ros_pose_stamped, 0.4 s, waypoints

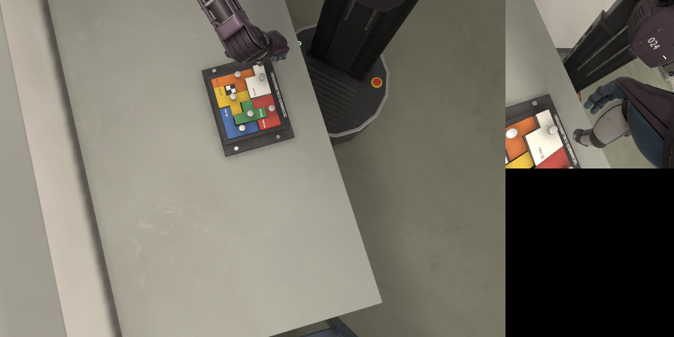R 344 -145 168, 12 3 -99, -94 31 -11, 34, tips 13 16 104, 18 62 105, 3 62 105, -7 27 57, -16 28 52. Base. Camera 745 32 1130, -14 -8 -99, -48 88 0
pose: {position: {x: 0.3438, y: -0.1446, z: 0.1680}, orientation: {x: -0.587, y: 0.807, z: -0.026, w: 0.058}}
gripper: {position: 0.0339}
thumb: {thumb_x: 0.0132, thumb_y: 0.0159, thumb_z: 0.1044}
index: {index_x: 0.0181, index_y: 0.0624, index_z: 0.1051}
middle: {middle_x: 0.0033, middle_y: 0.0624, middle_z: 0.1052}
ring: {ring_x: -0.0075, ring_y: 0.0273, ring_z: 0.0566}
little: {little_x: -0.0165, little_y: 0.0283, little_z: 0.0522}
base: {forward: 0.0000, left: 0.0000, turn_left: 0.000}

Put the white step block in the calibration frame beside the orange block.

pose: {position: {x: 0.3323, y: -0.1390, z: 0.2139}, orientation: {x: -0.584, y: 0.810, z: -0.025, w: 0.053}}
gripper: {position: 0.0338}
thumb: {thumb_x: 0.0131, thumb_y: 0.0154, thumb_z: 0.1047}
index: {index_x: 0.0179, index_y: 0.0623, index_z: 0.1058}
middle: {middle_x: 0.0038, middle_y: 0.0625, middle_z: 0.1050}
ring: {ring_x: -0.0075, ring_y: 0.0267, ring_z: 0.0571}
little: {little_x: -0.0158, little_y: 0.0284, little_z: 0.0520}
base: {forward: -0.0003, left: -0.0006, turn_left: 0.001}
